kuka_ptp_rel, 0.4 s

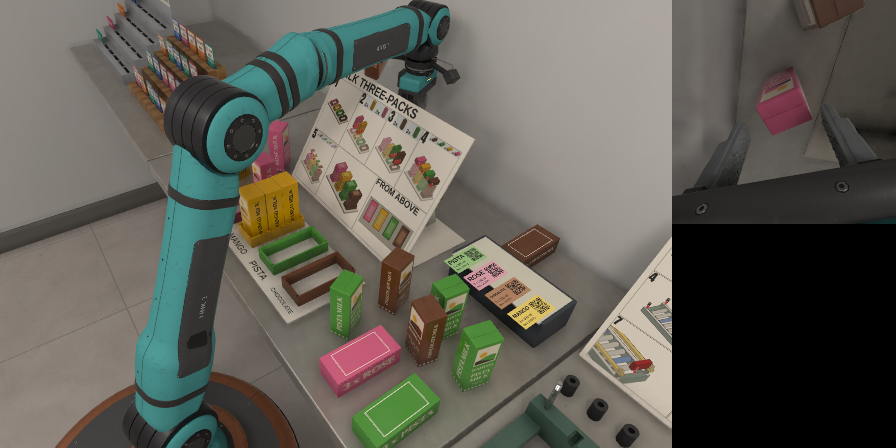R joints -16 17 76 0 87 -100, 800 218 147, 0 0 -100, -90 -44 0, 68. Base. Camera 80 -555 694, 42 64 -64, 84 -54 0

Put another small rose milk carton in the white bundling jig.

PTP_REL {A1 -0.12, A2 -0.14, A3 3.43, A4 -0.45, A5 -3.51, A6 -2.72}
